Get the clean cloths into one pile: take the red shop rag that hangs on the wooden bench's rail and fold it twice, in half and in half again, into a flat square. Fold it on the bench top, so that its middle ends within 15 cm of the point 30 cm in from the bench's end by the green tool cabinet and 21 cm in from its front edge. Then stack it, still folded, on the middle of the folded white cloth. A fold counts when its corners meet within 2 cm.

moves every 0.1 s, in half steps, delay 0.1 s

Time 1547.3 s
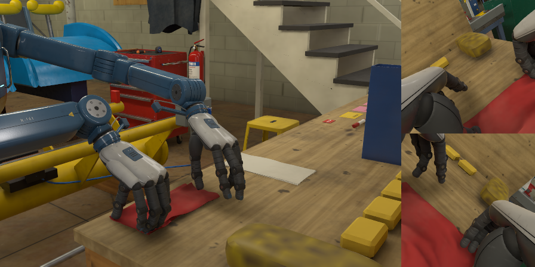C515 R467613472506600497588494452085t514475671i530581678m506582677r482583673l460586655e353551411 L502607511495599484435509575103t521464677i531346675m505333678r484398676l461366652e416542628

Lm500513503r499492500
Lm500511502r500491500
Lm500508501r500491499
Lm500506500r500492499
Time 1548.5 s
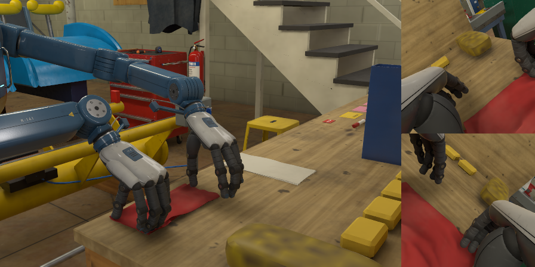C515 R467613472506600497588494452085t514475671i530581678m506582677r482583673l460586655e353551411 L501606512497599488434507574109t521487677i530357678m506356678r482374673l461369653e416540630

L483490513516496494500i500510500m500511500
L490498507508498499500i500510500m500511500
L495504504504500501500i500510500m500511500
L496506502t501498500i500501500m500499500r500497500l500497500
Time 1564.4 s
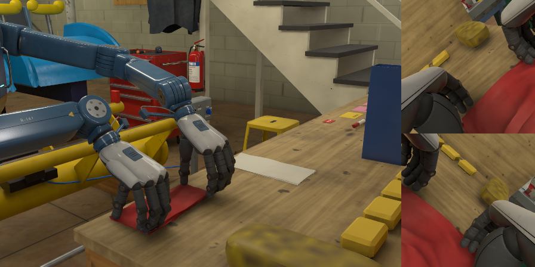C515 R467613472506600497588494452086t514475671i530581678m506582677r482583673l460586655e353551411 L499610515503600497431504572089t517510676i529397678m506403677r482397673l461394655e417537632

hold
Li502505501m499506501r498505501l498507501
Lr497506501l498506501
Li502505501m500506501r498505501l498506501
Li500505501m500506501r500505501l499507501
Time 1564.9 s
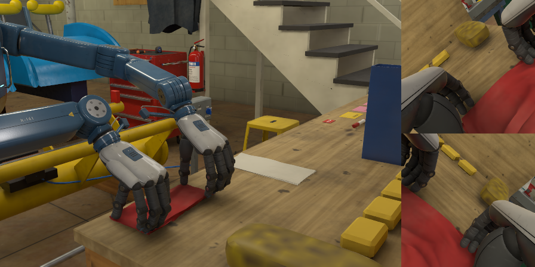C515 R467613472506600497588494452086t514475671i530581678m506582677r482583673l460586655e353551411 L499610515502600497431504572085t517510676i531401679m505408677r481401674l459400655e417537632

Li500505500m500506500r500505501l499507501
Li500505500m500506500r500505501l500507500
Li500505500m500506500r501507500l501508499
Li499505500m501506500r501507499l502508499
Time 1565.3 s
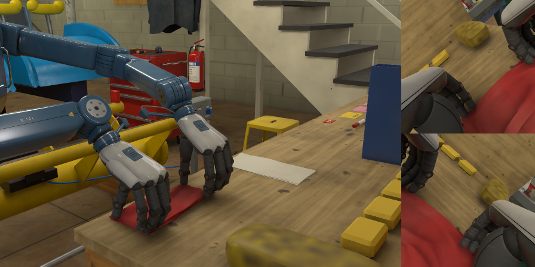C515 R467613472506600497588494452086t514475671i530581678m506582677r482583673l460586655e353551411 L499610515502600497431504572078t517510676i531406679m505415678r480407675l457407656e417537632

Li499505500m501506500r501508499l502507499
Li499505500r501508499l502506500
Li500505500r501508499l502504500
Li500505500
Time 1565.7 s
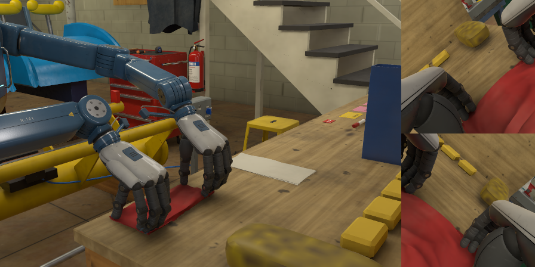C515 R467613472506600497588494452086t514475671i530581678m506582677r482583673l460586655e353551411 L499610515502600497431504572072t517510676i530412680m506422678r481416674l460417655e417537632

Li500507499r501503499
Li499507498
hold
L495498504502500501500
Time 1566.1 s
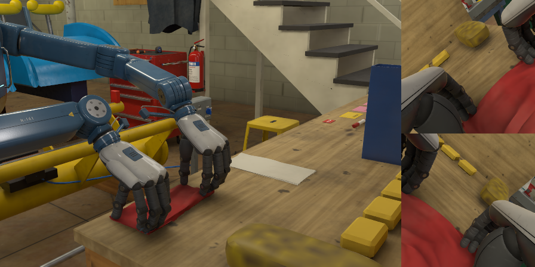C515 R467613472506600497588494452086t514475671i530581678m506582677r482583673l460586655e353551411 L499610515502600497431504572067t517510676i530420679m506423678r482422673l461419655e417537632

L493500507503500502500i500501500
L493504507506500505500
L495508504509500509500
L497508500510500510500
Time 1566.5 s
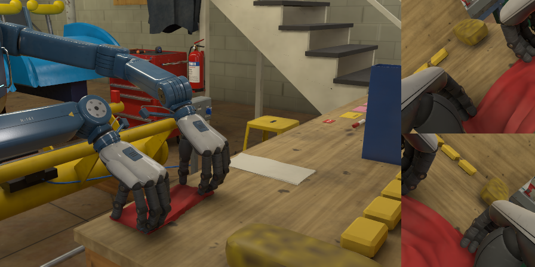C515 R467613472506600497588494452086t514475671i530581678m506582677r482583673l460586655e353551411 L498611516500600500431500572066t517510676i530423678m506423678r483422673l461419655e417537631

L497506498510500510500
L498504499508500506500
hold
hold
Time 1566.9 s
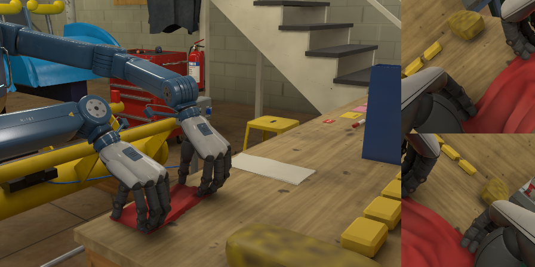C515 R467613472506600497588494452086t514475671i530581678m506582677r482583673l460586655e353551411 L497612516493600506431491572065t517510676i530424678m506423678r483422673l461419655e416536624

hold
hold
hold
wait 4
L496504505497500498500
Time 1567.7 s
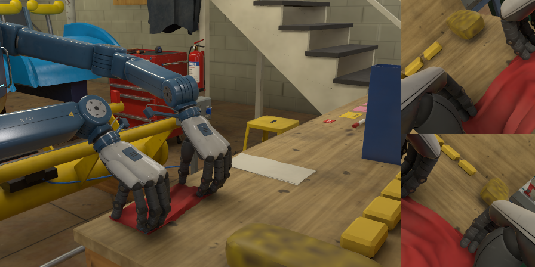C515 R467613472506600497588494452086t514475671i530581678m506582677r482583673l460586655e353551411 L497612516493600506431491572065t517510676i530424678m506423678r483422673l461419655e416536623

L495504506496500495500
L495504506496500495500
L496504505498500499500
hold
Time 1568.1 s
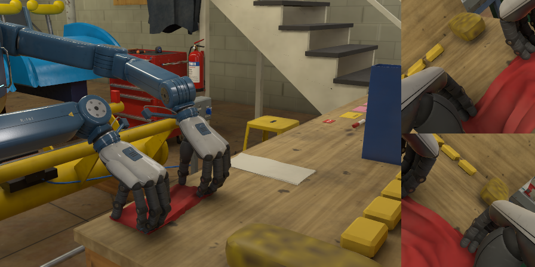C515 R467613472506600497588494452086t514475671i530581678m506582677r482583673l460586655e353551411 L497612516496600504431495572065t517510676i530424678m506423678r483422673l461419655e417537627

hold
L496504502
Li500495500m500494499r500495500l501495499
hold
Li500495500r500495499l501495500
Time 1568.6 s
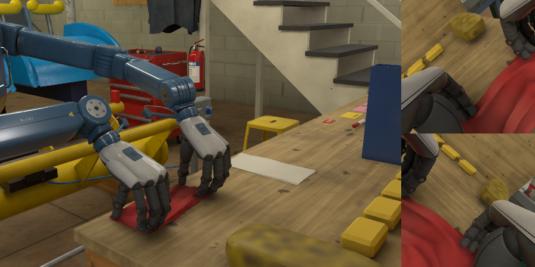C515 R467613472506600497588494452086t514475671i530581678m506582677r482583673l460586655e353551411 L497612516496600504431494572067t517510676i530423677m506421677r483420673l462417655e417537627

Li500494500m500492501r500494500l499493501
Li500493501r500494500
Li500492502l499496500
Li500493502
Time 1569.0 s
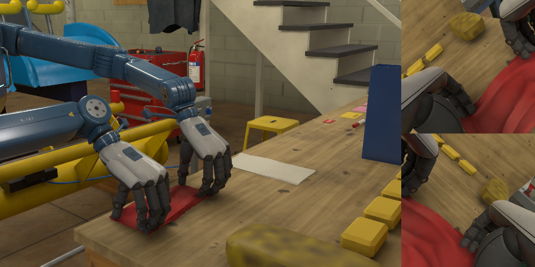C515 R467613472506600497588494452086t514475671i530581678m506582677r482583673l460586655e353551411 L497612516496600504431494572072t517510676i529419676m506414676r483412673l461409655e417537627

hold
hold
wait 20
L500502500506500505500
L501502498511500508500
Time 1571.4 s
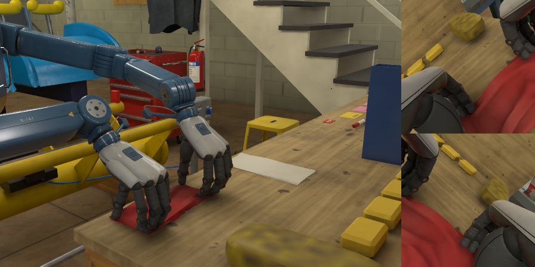C515 R467613472506600497588494452086t514475671i530581678m506582677r482583673l460586655e353551411 L497612517495600504431494572074t517510676i529416677m506413677r483411673l461409655e417537627

L501502498513500509500
L498502499512500511500
hold
hold
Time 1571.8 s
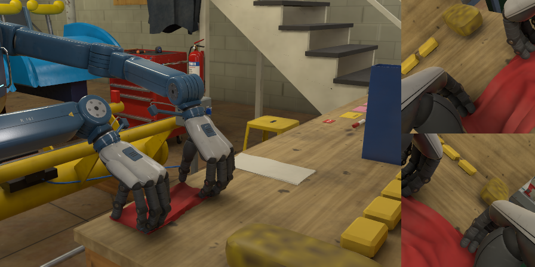C515 R467613472506600497588494452086t514475671i530581678m506582677r482583673l460586655e353551411 L498612516487598512432482571075t517510676i529416677m506413677r483411673l461409655e415535616

hold
L498504503
Li501495501m500494501r500493500l500493500
L496504502i500495500m500493500r500494499l500490501
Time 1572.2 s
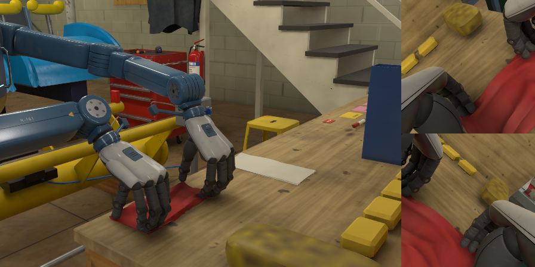C515 R467613472506600497588494452086t514475671i530581678m506582677r482583673l460586655e353551411 L498612516487598512432482571075t517510676i529416677m506413677r483411673l461408655e415534615

Lr500494500l501490500
Li500494500m500492501r500492500l501491500
Li500492501m500491502r500492501l500493499
Li500491501m500491502r500492500
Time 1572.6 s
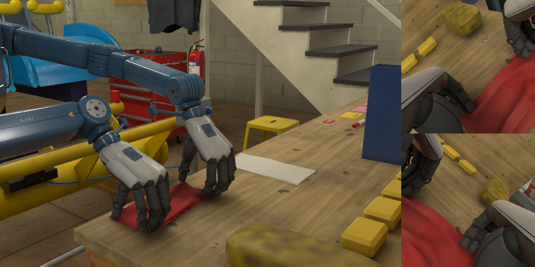C515 R467613472506600497588494452086t514475671i530581678m506582677r482583673l460586655e353551411 L497612516487598512432482571079t517510676i529413676m506408676r483401672l462396655e415535615

Li500490502m499491502
L498504503i500490502m499491502
Li500490502
Li501490501
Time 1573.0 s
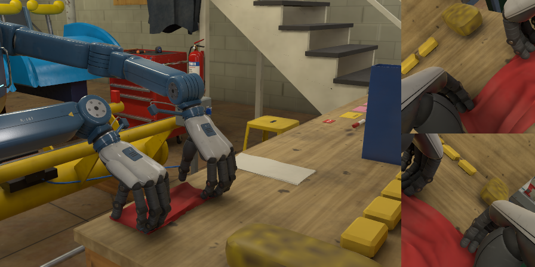C515 R467613472506600497588494452086t514475671i530581678m506582677r482583673l460586655e353551411 L497611516488598512432483571085t517510676i529406677m506402676r483395672l461392655e415534616

Li501490501
hold
hold
hold
Lm500496501
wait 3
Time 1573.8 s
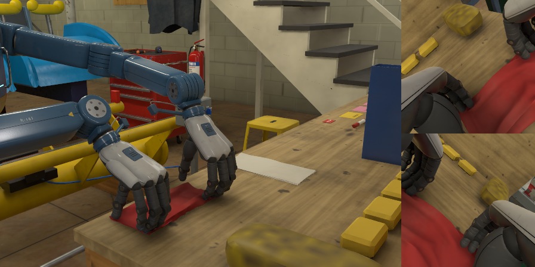C515 R467613472506600497588494452086t514475671i530581678m506582677r482583673l460586655e353551411 L497611516488599512432483571088t517510676i530402677m506399677r483395672l461392655e415534616

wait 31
L496510505495500494500
L494512505488500486500e508514550
L493512510483500486500
L493512510485500487500
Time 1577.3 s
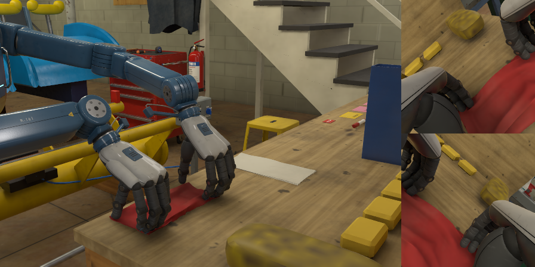C515 R467613472506600497588494452086t514475671i530581678m506582677r482583673l460586655e353551411 L497612516495600506431492572089t517510676i530401677m506398677r483395672l461392655e416535623

L495510506490500493500
hold
L496508502
hold
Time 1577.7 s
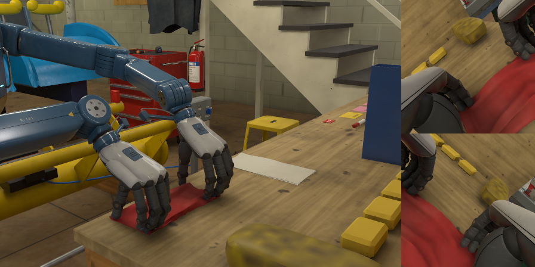C515 R467613472506600497588494452086t514475671i530581678m506582677r482583673l460586655e353551411 L497612516500600499431501573091t517510676i530399677m506398677r483395672l461392655e417537632

Li500497501
Lt499506498
Lt499513496
hold
hold
